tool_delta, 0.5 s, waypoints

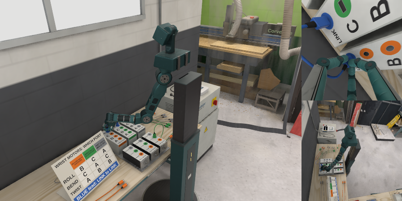R -373 1115 1552, -31 92 25, -20 19 -96, 10, tips 0 -19 152, -1 -1 147, -17 10 152. Base. Camera 1252, -1 48 88, 100 2 0

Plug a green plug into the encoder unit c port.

R500500500500500500519t500497501i519511504m497502501 B499500500
